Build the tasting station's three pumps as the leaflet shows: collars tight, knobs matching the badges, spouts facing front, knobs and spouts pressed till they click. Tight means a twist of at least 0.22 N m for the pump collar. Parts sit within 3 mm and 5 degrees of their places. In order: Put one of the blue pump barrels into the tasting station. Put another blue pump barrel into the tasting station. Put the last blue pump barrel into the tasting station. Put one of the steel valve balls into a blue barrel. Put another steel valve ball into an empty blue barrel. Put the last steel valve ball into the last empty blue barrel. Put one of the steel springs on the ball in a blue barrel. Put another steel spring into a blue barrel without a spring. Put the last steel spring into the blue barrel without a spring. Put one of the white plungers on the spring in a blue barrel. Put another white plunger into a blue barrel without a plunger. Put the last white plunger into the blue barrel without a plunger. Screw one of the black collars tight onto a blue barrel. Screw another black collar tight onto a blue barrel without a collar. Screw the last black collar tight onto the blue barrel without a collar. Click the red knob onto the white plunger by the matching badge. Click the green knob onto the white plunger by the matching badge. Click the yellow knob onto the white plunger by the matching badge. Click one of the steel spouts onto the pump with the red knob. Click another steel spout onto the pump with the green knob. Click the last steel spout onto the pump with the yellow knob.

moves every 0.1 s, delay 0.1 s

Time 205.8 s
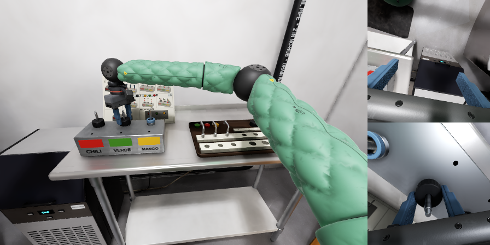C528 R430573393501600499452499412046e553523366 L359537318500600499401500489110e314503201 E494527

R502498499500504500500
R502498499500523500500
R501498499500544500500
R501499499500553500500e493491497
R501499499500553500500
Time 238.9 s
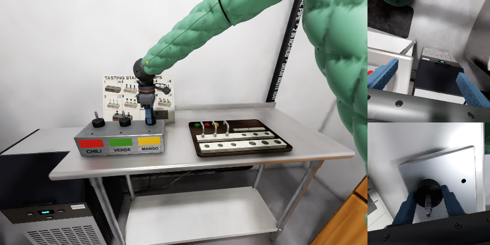C528 R458572397501600499507499400047e552462331 L359537318500600499401500489110e314503201 E494527

R501498499500500500515
R501498499500500500511
hold
hold
R502499499500497500500
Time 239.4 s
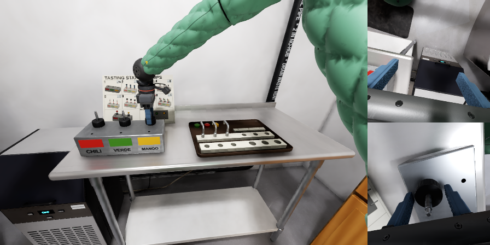C528 R458572397501600499506499400058e552462331 L359537318500600499401500489110e314503201 E494527

R502499499500479500500e513521520
R501499499500459501500e525533531
R502500500500451501500
R502499499500447500500
R501498498500447500500
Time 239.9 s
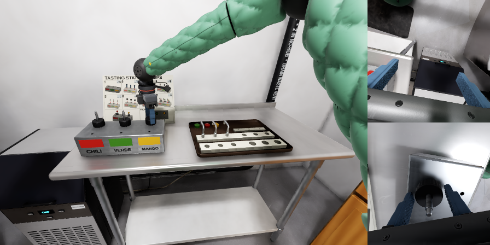C528 R458572397501600500555499416058e562471339 L359536318500600499401500489110e314503201 E494527

R500498498500448500500
R501499499500449500500
R501499499500447500500e507528518
R502499500500447501500
R501499499500447501500e505526515
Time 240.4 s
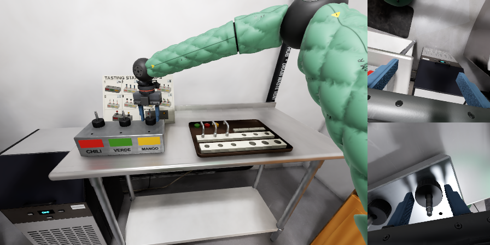C528 R456572397501600501599499512058e572487350 L358537318500600499401500489110e314503201 E494527

R501499499500448500500
R501498498500447500500
R501499498500447500500e502524513
R501499499500447500500
R501499499500448500500
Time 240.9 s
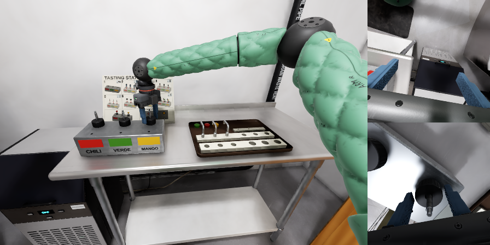C528 R456572395500600501551499586058e576496354 L358537318500600499401500489110e314503201 E494527

R501500499500448501500e499522510
R501499499500448501500
R501498499500448500500
R502499499500447500500e497521509
R501499499500448500500
